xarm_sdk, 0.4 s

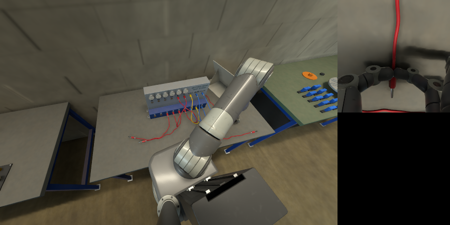R 240 -531 809, 0 -6 -100, -10 -99 6, 0, tips 0 -13 156, 30 110 169, 0 9 159, -30 111 167. Base. Head -24 56. Camera 5 127 1698, 51 -22 -83, -40 -91 0
arm.set_servo_cartesian([240.5, -531.1, 809.4, 176.7, -0.1, -5.8])
arm.set_gripper_position(0)
arm.move_thumb(0.0, -12.6, 156.4)
arm.move_index(30.3, 109.7, 169.0)
arm.move_middle(0.0, 8.7, 159.1)
arm.move_ring(-30.3, 111.2, 167.5)
base.move(0.0, 0.0, 0.0)
head.move(-23.8, 56.5)

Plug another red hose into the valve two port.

arm.set_servo_cartesian([240.0, -531.0, 832.7, 176.7, -0.1, -5.8])
arm.move_thumb(0.0, -2.8, 151.2)
arm.move_index(30.3, 105.9, 171.1)
arm.move_middle(0.0, -8.7, 148.5)
arm.move_ring(-30.3, 99.1, 174.5)
base.move(0.2, 0.0, 0.0)
